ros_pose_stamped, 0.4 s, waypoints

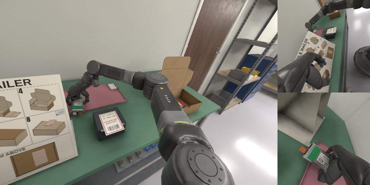R 604 -343 26, 0 0 -100, 55 84 0, 26, tips 16 19 117, 16 77 119, 6 45 63, -10 42 56, -22 41 51. L 430 77 264, -5 17 -98, -25 95 17, 41, tips 15 -19 124, 24 -75 125, 7 -75 125, -10 -40 66, -21 -39 59. Base. Head -58 28. Camera 129 -79 460, 37 -75 -55, -84 -52 14
right_pose: {position: {x: 0.6045, y: -0.3426, z: 0.0260}, orientation: {x: 0.286, y: 0.958, z: 0.002, w: 0.001}}
right_gripper: {position: 0.0265}
right_thumb: {thumb_x: 0.0157, thumb_y: 0.0192, thumb_z: 0.1169}
right_index: {index_x: 0.0161, index_y: 0.0767, index_z: 0.1190}
right_middle: {middle_x: 0.0062, middle_y: 0.0447, middle_z: 0.0632}
right_ring: {ring_x: -0.0097, ring_y: 0.0422, ring_z: 0.0560}
right_little: {little_x: -0.0218, little_y: 0.0413, little_z: 0.0510}
left_pose: {position: {x: 0.4299, y: 0.0768, z: 0.2640}, orientation: {x: 0.127, y: -0.988, z: -0.086, w: 0.014}}
left_gripper: {position: 0.0415}
left_thumb: {thumb_x: 0.0147, thumb_y: -0.0185, thumb_z: 0.1242}
left_index: {index_x: 0.0236, index_y: -0.0751, index_z: 0.1252}
left_middle: {middle_x: 0.0068, middle_y: -0.0749, middle_z: 0.1254}
left_ring: {ring_x: -0.0098, ring_y: -0.0400, ring_z: 0.0659}
left_little: {little_x: -0.0215, little_y: -0.0390, little_z: 0.0593}
base: {forward: 0.0000, left: 0.0000, turn_left: 0.000}
head: {pan: -1.020, tilt: 0.496}

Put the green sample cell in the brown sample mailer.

right_pose: {position: {x: 0.6011, y: -0.3447, z: 0.0380}, orientation: {x: 0.285, y: 0.958, z: 0.002, w: 0.001}}
right_gripper: {position: 0.0047}
right_thumb: {thumb_x: 0.0167, thumb_y: 0.0312, thumb_z: 0.1039}
right_index: {index_x: 0.0180, index_y: 0.0636, index_z: 0.1039}
right_middle: {middle_x: 0.0062, middle_y: 0.0446, middle_z: 0.0634}
right_ring: {ring_x: -0.0108, ring_y: 0.0429, ring_z: 0.0554}
right_little: {little_x: -0.0210, little_y: 0.0401, little_z: 0.0523}
left_pose: {position: {x: 0.4309, y: 0.0760, z: 0.2633}, orientation: {x: 0.125, y: -0.988, z: -0.084, w: 0.013}}
left_gripper: {position: 0.0413}
left_thumb: {thumb_x: 0.0148, thumb_y: -0.0183, thumb_z: 0.1242}
left_index: {index_x: 0.0236, index_y: -0.0752, index_z: 0.1252}
left_middle: {middle_x: 0.0068, middle_y: -0.0749, middle_z: 0.1253}
left_ring: {ring_x: -0.0097, ring_y: -0.0406, ring_z: 0.0650}
left_little: {little_x: -0.0208, little_y: -0.0389, little_z: 0.0585}
base: {forward: 0.0000, left: 0.0003, turn_left: 0.000}
